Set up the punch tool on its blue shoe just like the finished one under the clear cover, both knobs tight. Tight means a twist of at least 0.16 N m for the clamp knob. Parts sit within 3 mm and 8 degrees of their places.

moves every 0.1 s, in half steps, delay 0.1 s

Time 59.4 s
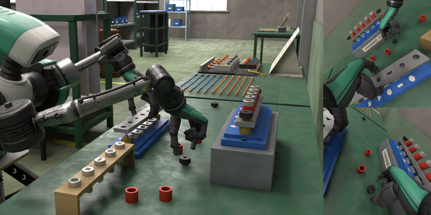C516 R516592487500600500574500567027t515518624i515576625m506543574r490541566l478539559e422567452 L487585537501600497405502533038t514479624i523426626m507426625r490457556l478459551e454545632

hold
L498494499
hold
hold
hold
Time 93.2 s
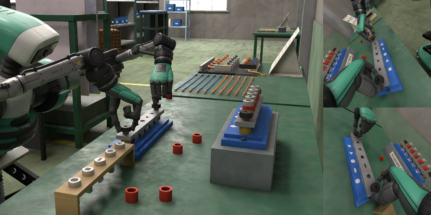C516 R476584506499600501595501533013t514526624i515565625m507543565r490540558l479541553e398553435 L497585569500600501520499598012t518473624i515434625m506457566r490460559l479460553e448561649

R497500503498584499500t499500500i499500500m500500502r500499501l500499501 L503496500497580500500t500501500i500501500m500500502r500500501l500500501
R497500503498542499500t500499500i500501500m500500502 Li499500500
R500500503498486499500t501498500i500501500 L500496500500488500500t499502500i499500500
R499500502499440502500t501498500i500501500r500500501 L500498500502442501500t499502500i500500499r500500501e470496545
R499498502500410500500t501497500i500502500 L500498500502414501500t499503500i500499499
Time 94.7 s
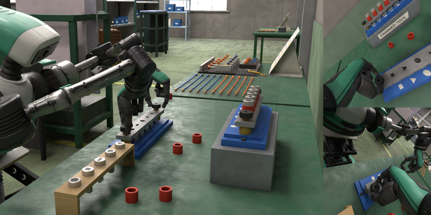C516 R476584506500600500462500592016t515524624i515568625m506544574r491540565l479539559e418563448 L498584569499600499402499519019t515477624i515430625m506457574r490460565l479461559e442555654

R499500502499444502500t500503500i500501500 L498500499503448500500i500503500e520470464
Rt501504499i501494498 L498500499503476500500i500503500
R497498500497494500500t501513497i502485496m500500497r499500498l500501498 Lt500499500i500499500
Rt501521494i503478493r499500497l501500497 Lt501491499i501506499m500500499r500499499l500500499
Rm500500497l501501497 L500498500t502481496i503516496m500500497r500499498l500500498
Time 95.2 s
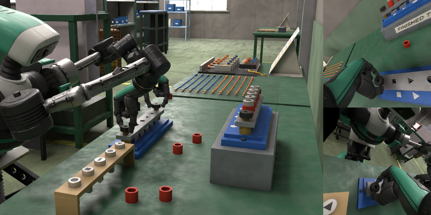C516 R476584507500600500433500575013t515526624i515566625m506543573r490540564l479539558e425562459 L498585569500600500401500487018t515478624i515432625m506457574r490460566l479461559e446549647

Rt502521494m500500497r500500497l501501497 Lt503472491i504525491r500500497l501500497
Rt502519494i503482494m500500497r500500497 Lt503472491i503523491m500500497r500500497
R500498497t502518495i503483495m500500497l500500498 Lm500500497r500500497l501499497
Rt502517495i503484495m500500497r500501497l500500498 Lt503475492i503521492m500500497r500500497
Rt502515496m500500497l500500498 Lt502477493i503519494m500500497l500500498
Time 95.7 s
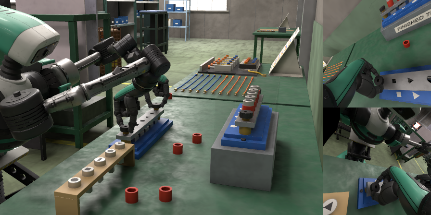C516 R476584506500600500433500575013t515527624i515566625m506544568r490540560l479540555e425562459 L498585569500600500401500487013t515475624i515436624m507457570r490460561l479461555e446549647

Rt502514497i502485496m500500497r500501497l500501498 Lt502479494i502516495m500500497r500499497l500500498
Rt502513497i502486496m500500497l500501498 Lt502481495i502514496m500500497l500499498
R498498499500504500500m500501498r500501498 L500498500500504500500t501484496i502512496m500500497r500499497l500499498
R498498499500526500500t502512497i502487497m500501498l500501499 L500498500500524500500t501486497i502510497m500500497r500499498l500499498
R498498499500552500500t501511497i501488497r500501499e472498456 L500498500500552500500t501487497i501509497m500499498
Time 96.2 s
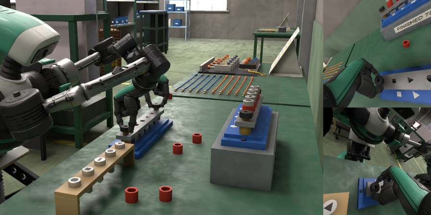C516 R476584507500600500436500577013t515527624i516566625m506544564r490542557l478541552e425562458 L498584569500600500400500491014t515475624i516436625m507457565r490459558l478460552e446549647

R498498499498580499500t502510497m500501499r500501499 L500498500500578500500r500499499l500499499
R498500499498600499500t502509498i501489497 L500498500499596502500m500499499r500499499e471538544
R498500499500610500500i502490497 L500498500497604500500t500485496i502510497m500499499
R498500499500612500500e423486436 L500498500498608499500t500484496i502512497r500499499
R498500499501610498500t503510498 L500498500498608499500i502513496
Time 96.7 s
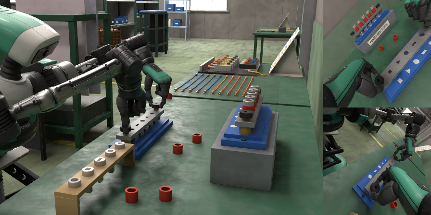C516 R476584506499600499513501599014t514526624i515566625m506545562r490543556l478542551e412562443 L498585569499600501423499564014t517475624i516435625m507455563r490458556l478459551e441558656

R498500499501610498500t503512497i501489497 L502496501497606500500t499482495i502515495
R497500500501610498500t504513497i502487497e451462477 L502496501497606500500t499483495e530504470
R497500500498610499500t504514496i502486496 L502496501496608499500t498484496i502515496
R496500502498610499500 L502496501497608500500e547492443
R497500503498608499500t502510498i501489497 L502496501497604500500t498488497i501512497
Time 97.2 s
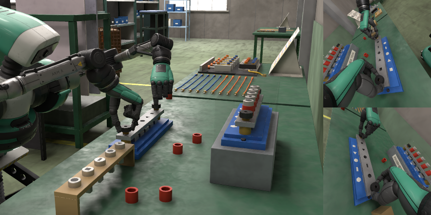C516 R476584506499600500591501542014t515527624i515566625m506545562r490543556l478542551e398554435 L498585569500600501511499599014t517473624i516434625m507455563r490457556l478458551e447561651

R499498502498592499500t500503499i500496499 L503496500497588500500t499497499i500505499
R500498503498566499500t500499500i500501500e518462531 L503498500499564502500t500502500i500501499
R500498503498514499500t500499500 L502498501500514500500t500503500i501500499
R497500503500462500500t501499500i501502500 L500498500502464501500t500503500i501500499e481496529
R497500503502422501500t501498500i500503500 L497496500503426500500t500503500i501499500
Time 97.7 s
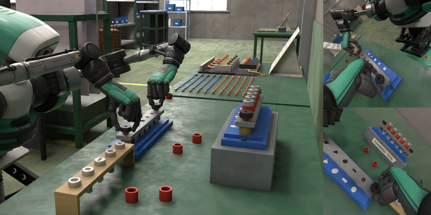C516 R476584506500600500600500494017t514524624i515567625m506545562r490543556l478542551e400544440 L498585569500600500555500583017t517475624i516431625m507455563r490457556l478458551e456560638

R499500502502400501500t501496500i500504500 L497498500502404501500t500504500i500498500
R500498500501392498500t500497500i500503500e497548482 L499500502500394500500t500503500
R501498498503392500500t500498500m500499505r500500503l501498502 L499500502500394500500t499502500m500501503r500501502l500501501
R501498498503392500500i500502500m500498507r500499504l500499503 L497500500498394499500i500498500m500501507r500503503l501503503e454494542
R500500500503390500500m500499508r500498507l501498505 L498500499498394499500t498501500i499498500m500502507r500502506l501502505
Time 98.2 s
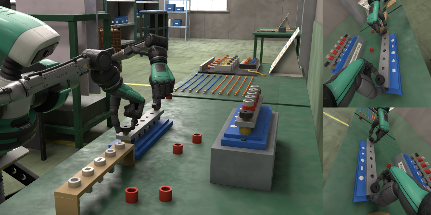C516 R476584506499600499565501576022t514521624i515572625m506544565r490543557l478541552e399556435 L498585569499600501469499595021t517479624i516429625m507456564r490458557l478459551e444560653

R499500502503390500500m500500506r500499504l500499503e562522539 L498500499500394500500m500501507r500501504
R502502501502390501500t501503500i500498500m500500505r500499506l501499505 L498502499500394500500t498497500i499501500m500500506r500500507l500500506
R502500501502390501500t501505500i500496500 L500500500501394498500t499495500i500503500
R499500502502394501500e571502577 L500498500501398498500i500504500e523458460
R499498502500408500500t500504500i500496500 L500500500503412500500t500501500i500504500
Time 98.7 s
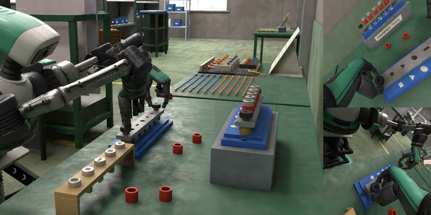C516 R476584506500600500470500595018t515524624i515571625m506543574r490541566l479539559e416562446 L498585569499600499404500528019t514477624i515429625m507457574r490460565l478461559e441556655

R499498502499434502500t500503500i500496500 L498498499503436500500i500504500
R499502502499488502500t500499500i500498500 L498500499503486500500i500504500
R500502500497540500500t500507499i500494499m500500499r500500499 L498500499501538498500t501492499i501505499m499500499r500500499l500500499
R498500499497578500500t501516496i502485496m500500497r500500497l500500498e453498437 L497500500500576500500t502481496i502514496m500500497r500500497l501500497e473530542
R497498500497600500500t502523493i503478493 L497500500500596500500t503471491i504522491
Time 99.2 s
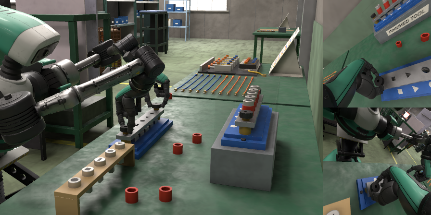C516 R477584506500600500456500590014t514526624i515567625m506543573r490541566l479539559e422563454 L498585569500600500401500513015t515476624i515435625m506457574r490460565l478461559e444552650

R497498500497608500500t504521493i503481493m500500497r500500497l501500497 L499498502500606500500t501475492i503521492m500500497r500500497l501499497
R498498499500610500500t505521494i503482494m500500497r500500497e426486438 L502498501497608500500m500500497r500500497l501500497
R498498499501610498500t505519495i502484495m500500497l501501498 L502498501497606500500t501477493i503520493m500500497l500500498
R497498500500610500500t505518495m500500497r500500497l500500498e436466465 L502496501497606497500t500478494i503518494m500500497r500500497l500500498
R499498502498610499500t505516496i501485496m500500497l500500498 L502496501498608499500t499480494i503517494m500500497r500500497l500500498e530500470
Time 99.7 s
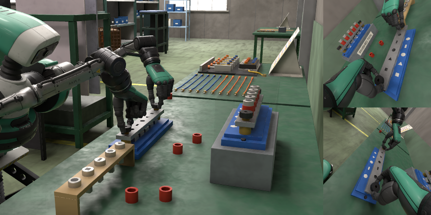C516 R476584506499600500551501586012t513527624i516566625m507543568r490541561l479540555e404560437 L498585569499600501453499588013t517474624i516435624m507456569r490460561l479461555e441560656

R499500502498610499500t505515496i501486496m500500497r500500497l500500498 L503496503497608500500t498482495i502516495m500500497l500499498
R497500503498610499500t504514497i501487497m500500497l500501498 L503496503497606500500t497485496i502514496m500500497r500499498l500499498
R499498502498608499500t504510498i501491498l500500499 L504496501497604500500t498489497i502511497e552492431
R500498503498594499500t501503499i501497499m500500501r500500501 L504496501497590500500t499497499i500504499m500500501r500500501l500501500
R500498503498568499500t500499500i501500500l500499501e517458533 L503496500498564499500t500501500i500501500l500501501
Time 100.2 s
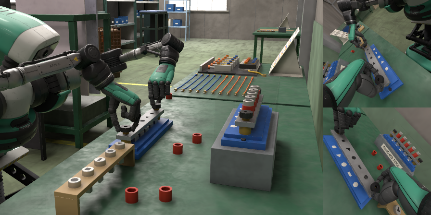C516 R476584506499600501600501506013t514527624i515567625m507544564r491540558l479540553e398548437 L498585569500600500546500589013t518473624i516433625m507456565r491459558l479460552e452559644

R500500503498514499500t500499500i501501500 L501498498500514500500t500502500i500500499
R499500502498462499500t500499500i500502500 L500498500502464501500t499503500i500500499
R499500502500422500500t501498500i500503500 L500498500502426501500t499503500i500499499
R500500500500402500500t501495500i500505500m500500502r500500501l500500501 L499498502500404500500t500504500i500498500e451504568
R501498498501394498500i500504500m500500505r500500502l500500502 L499500502500396500500i500497500
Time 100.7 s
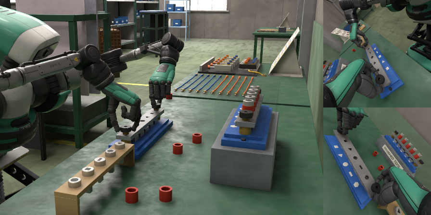C516 R476584507499600500597501526018t514524624i516570625m507544566r491540559l479539554e398548437 L498585569500600501527499596017t517476624i515431624m507456567r491460559l478461553e452560644

R500498500503390500500t501497500m500500506r500499503l501499503 L497498500500394500500t500503500i500498500m500500502r500500502l501500502
R500500497503390500500i499501500m500500505r500500502 L498502499500394500500t499502500m500500505l500500502e454496542
R501500498503390500500m500500503r500500502l500500502e550530524 L498502499500394500500t498501501i500499501m500500506l500499504
R500500500502390501500m500500502r500500502l500500502 L498500499500394500500r500500502l500500503
R500496503502390501500t500503500i500498500r499500504l500501503 L498496499500394497500t499497500i500500501m499500503r499500505l500501504
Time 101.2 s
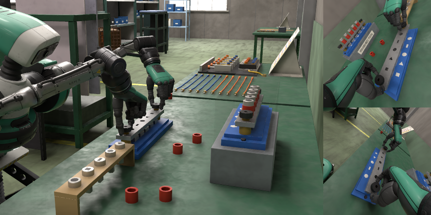C516 R476584506500600499530501595023t515520624i515573625m507543573r491540563l479539557e404559437 L498585569499600501435499576022t516480624i515428625m507457572r491460561l478460556e440559657

R499500502502392501500t500505500i500495500e578510568 L498500499501394498500t499494500i500505500
R499500502502394501500t500505500 L500500500501398498500t500494500i500506500
R500500500499408502500t500504500i500495500 L500500500503412500500t500495500i500506500m500500501r500500501e527458455
R499498502499430502500t500501500i500498500 L500498500503432500500t501496499i500503499
R499498502499460502500t501507498i501492498r500500499l500500499 L500498500503462500500t501490497i501508497m500500498r500500498l501499498
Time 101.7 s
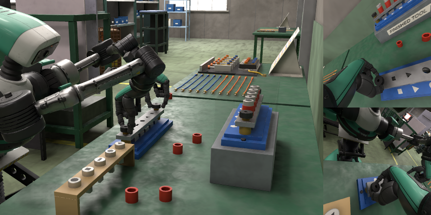C516 R476584506500600501442500582015t515525624i515569625m507543574r490540566l479539560e422562454 L498585569500600499400500498016t514476625i515433626m506457574r490460566l478461559e444551650

Rt501517495i502483495m500500497r500500497l500500497 Lt502484496i501512496m500500497r500500497l501499497
Rt502523493i503478493 L501500498502498501500i501511497m500500497
Rm500500497r500500497 L500498500t504479494i502515495m500500497r500500497l501499497
R498498499498504499500m500500497r500500497l501501498 L500498500500504500500m500500497r500500497
R500498500498526499500t501520494i503481494m500500497l501501498 L500498500500526500500t504478494i502516495m500500497l500500498
